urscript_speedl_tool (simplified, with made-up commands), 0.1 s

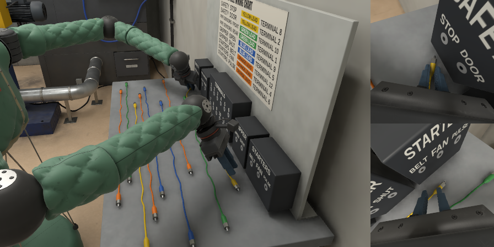R 140 548 673, 53 83 -19, -33 -1 -95, 23. L 30 584 1360, 27 82 50, 88 0 -48, 13. Base. Camera 600, 0 51 86, 100 0 0

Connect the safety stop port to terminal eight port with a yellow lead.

right: speedl(in_tool([0.015, 0.039, 0.003, -0.40, 0.06, 0.55]), a=5)
right: rq_move(185)
left: speedl(in_tool([0.000, 0.000, 0.000, 0.00, 0.00, 0.00]), a=5)
left: rq_move(255)
set_base([0.000, 0.000, 0.00])
